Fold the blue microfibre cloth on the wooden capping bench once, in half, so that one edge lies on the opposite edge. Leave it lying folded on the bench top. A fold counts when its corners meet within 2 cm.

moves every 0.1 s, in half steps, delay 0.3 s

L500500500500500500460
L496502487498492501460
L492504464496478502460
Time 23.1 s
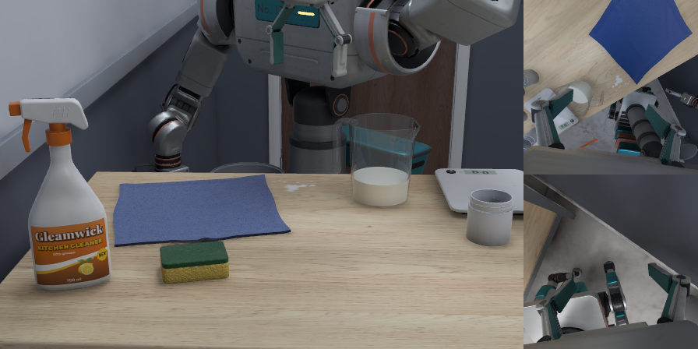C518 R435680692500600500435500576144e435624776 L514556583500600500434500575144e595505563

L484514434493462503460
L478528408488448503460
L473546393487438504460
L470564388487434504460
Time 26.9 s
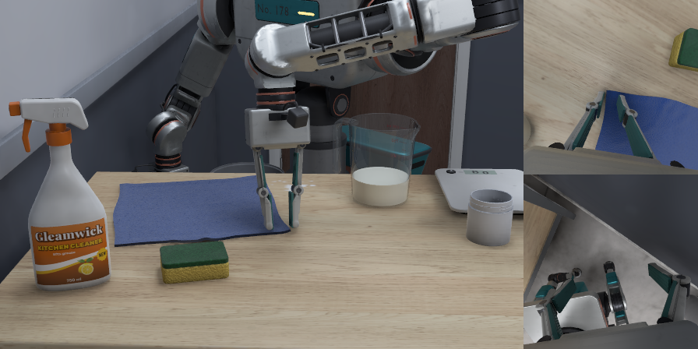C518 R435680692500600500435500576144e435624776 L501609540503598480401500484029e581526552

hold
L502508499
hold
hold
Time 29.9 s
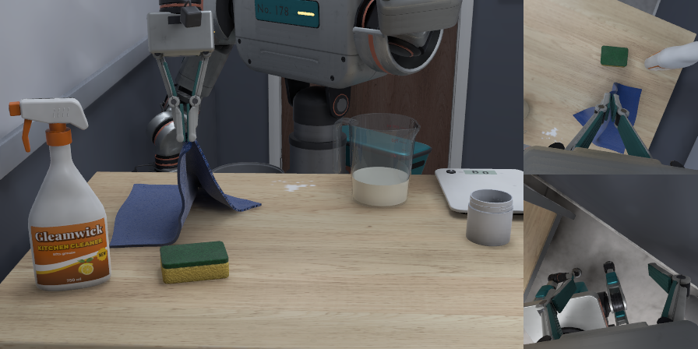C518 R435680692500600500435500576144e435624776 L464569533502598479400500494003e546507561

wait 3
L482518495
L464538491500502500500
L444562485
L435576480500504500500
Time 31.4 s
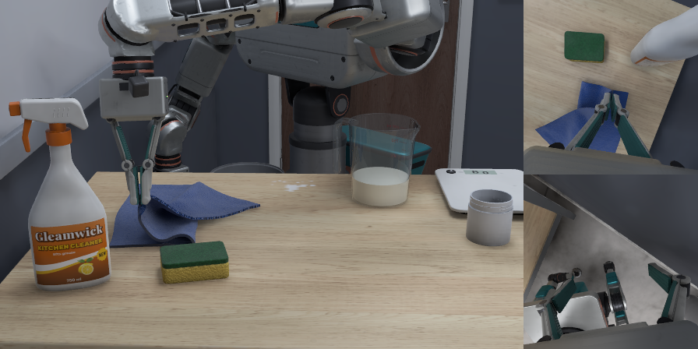C518 R435680692500600500435500576144e435624776 L444597527502598479400501496003e523525564

L490528498
hold
hold
L500502500
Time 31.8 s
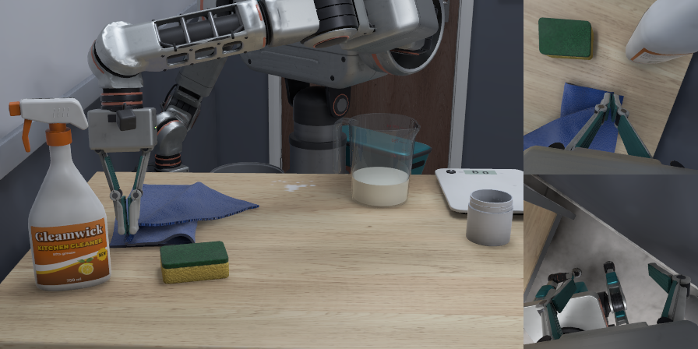C518 R435680692500600500435500576144e435624776 L440606526501598479400500497003e519531565

hold
hold
L500498500500502500527
L501496502
L506486504502508499500
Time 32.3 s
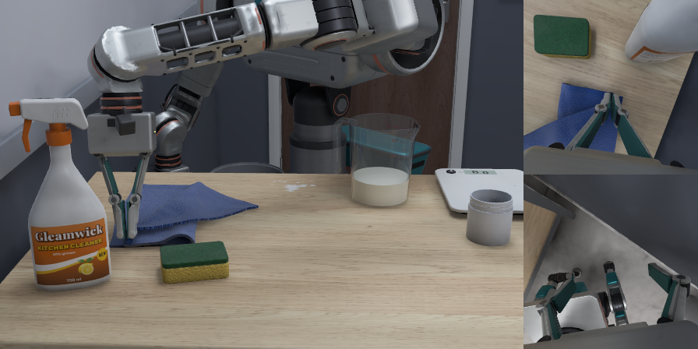C518 R435680692500600500435500576144e435624776 L440607526501598479400500497003e519531565

L512476512504516498500
L528458526507530497500
L549448545509540496500
L573446569511550495500
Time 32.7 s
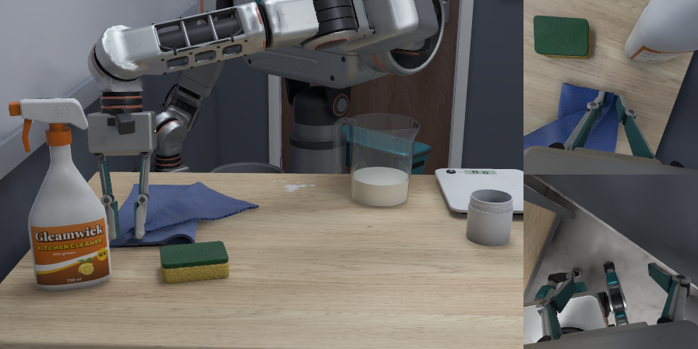C518 R435681692500600500435500576144e435624776 L440606526500598479400500498030e520531564

L594454590513556494500
L608470604514560493500
L613486610514560493500
L614506612515560490500
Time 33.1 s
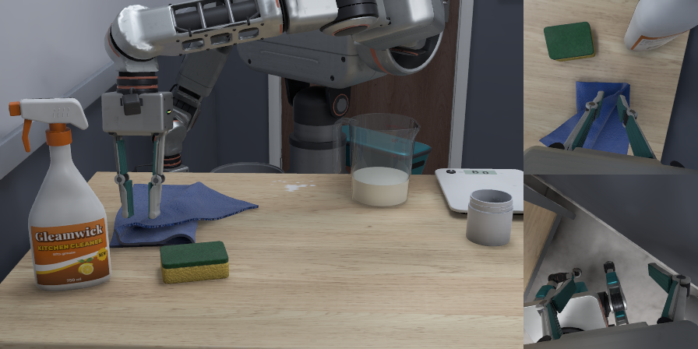C518 R435680692500600500435500576144e435624776 L447598532499599483402502519030e530524560

L613520610515560490500
L601534598515558490500
L583540580514552493500
L559544558511538495500
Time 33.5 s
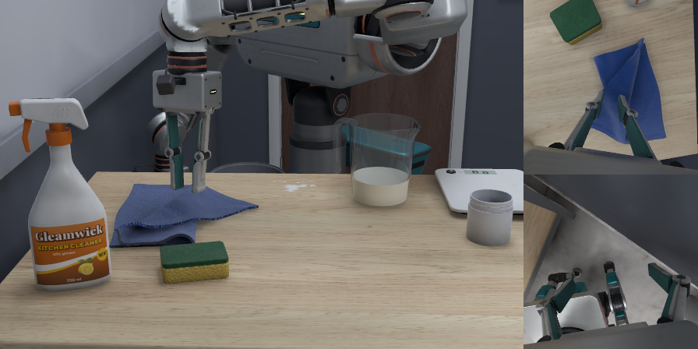C518 R435680692500600500435500576144e435624776 L467595552497600491417502555030e554518554

L539542539507524497500
L521530521
hold
L501504502502502499500
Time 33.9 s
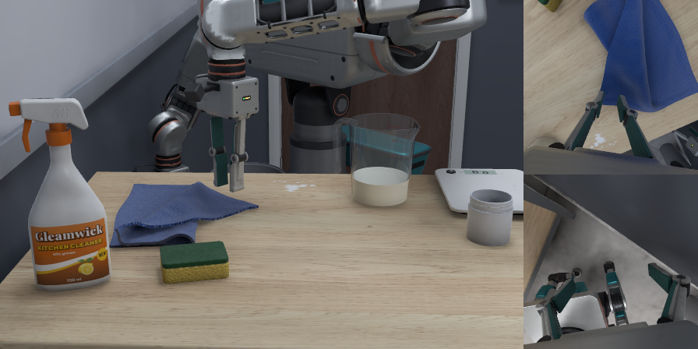C518 R435680692500600500435500576144e435624776 L481602565499600498435501576030e563521552

hold
L500500500
hold
L506502495
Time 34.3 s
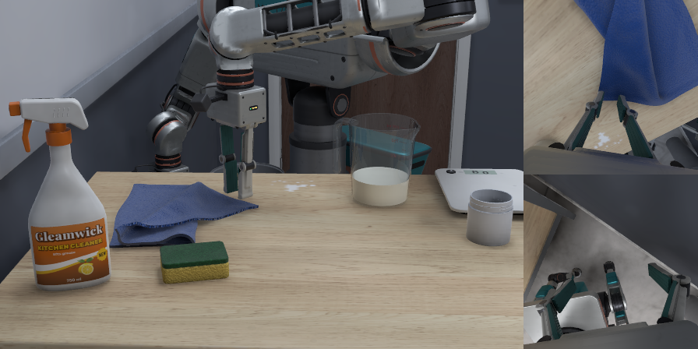C518 R435680692500600500435500576144e435624776 L483604567500600500438500578030e564522552

L517506485500498500500
L525510479
L524516482
L516520488
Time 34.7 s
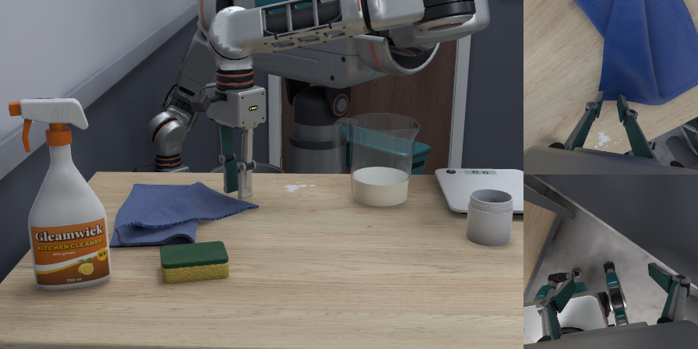C518 R435680692500600500435500576144e435624776 L483604567500600500438500578030e564522552

L508524494
L503522496
L502518499
hold
